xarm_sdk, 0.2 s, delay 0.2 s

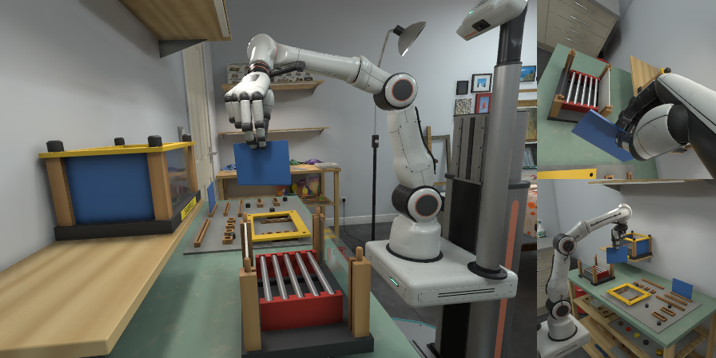R 569 105 314, 1 1 -100, 40 92 1, 0, tips 22 55 176, 33 75 178, 9 75 178, -14 61 80, -31 59 72. Base. Camera 599 813 342, -7 -98 -18, -100 8 -5
arm.set_servo_cartesian([569.5, 105.3, 313.5, 179.3, 0.0, 156.2])
arm.set_gripper_position(0)
arm.move_thumb(21.5, 54.9, 175.9)
arm.move_index(33.1, 74.6, 177.6)
arm.move_middle(9.4, 74.9, 177.7)
arm.move_ring(-14.5, 61.3, 79.5)
arm.move_little(-31.3, 59.4, 72.4)
base.move(0.0, 0.0, 0.0)

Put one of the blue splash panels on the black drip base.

arm.set_servo_cartesian([557.3, 187.6, 315.0, 178.9, 0.0, 164.4])
arm.move_thumb(22.5, 72.5, 169.8)
arm.move_index(31.1, 65.8, 174.3)
arm.move_middle(8.0, 67.0, 173.6)
arm.move_ring(-14.3, 61.0, 79.6)
arm.move_little(-30.7, 59.4, 72.4)
base.move(-0.1, 0.0, 0.0)
